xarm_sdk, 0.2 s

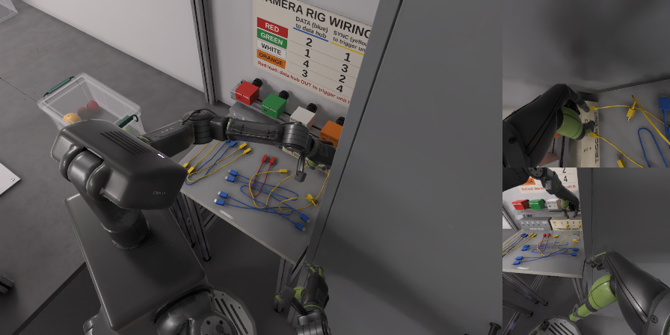R 312 -146 135, -14 61 -78, 98 22 0, 96, tips 15 -12 123, 21 106 124, 4 106 125, -13 107 122, -28 104 102. L 595 106 144, 13 29 -95, -82 57 6, 10, tips 15 -29 124, 15 -64 125, 7 -43 75, -10 -40 66, -22 -40 59. Base. Camera 61 -356 1085, 30 50 -81, 85 -53 -1
right.set_servo_cartesian([311.6, -145.5, 135.4, -179.7, -38.9, 102.3])
right.set_gripper_position(850)
right.move_thumb(15.0, -12.0, 123.1)
right.move_index(21.1, 105.7, 124.2)
right.move_middle(4.0, 106.2, 125.3)
right.move_ring(-12.5, 106.7, 121.6)
right.move_little(-28.1, 104.4, 102.2)
left.set_servo_cartesian([594.8, 106.2, 143.7, 176.6, 18.0, -125.8])
left.set_gripper_position(86)
left.move_thumb(15.1, -29.0, 124.3)
left.move_index(15.1, -64.1, 125.3)
left.move_middle(6.7, -43.4, 74.6)
left.move_ring(-10.0, -40.3, 65.9)
left.move_little(-21.9, -39.9, 58.9)
base.move(0.0, 0.0, 0.0)

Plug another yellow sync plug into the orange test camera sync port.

right.set_servo_cartesian([311.7, -145.5, 135.3, -179.6, -38.9, 102.3])
left.set_servo_cartesian([584.6, 98.5, 116.1, 175.4, 15.0, -118.1])
left.set_gripper_position(90)
left.move_thumb(15.0, -29.3, 124.0)
left.move_index(14.9, -64.5, 125.3)
left.move_middle(6.6, -43.2, 74.5)
left.move_ring(-10.0, -39.8, 65.9)
left.move_little(-21.3, -39.5, 59.3)
